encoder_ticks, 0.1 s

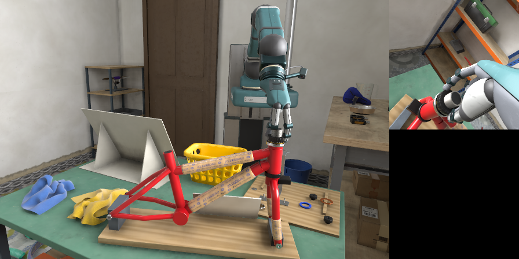R joints 5 50 64 28 0, 794 -47 1049, 0 0 -100, 100 -9 0, 13, tips -2 26 125, 32 64 125, 6 45 71. Torso joints 702. Base. Camera 1470 -212 1234, -97 -6 -26, -6 100 2
2103,2622,2782,2369,2050,13,-2,26,125,32,64,125,6,45,71,702,0,0,2048

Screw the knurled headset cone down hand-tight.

2104,2623,2781,2370,2050,2,10,33,124,24,57,122,6,45,70,702,0,0,2048
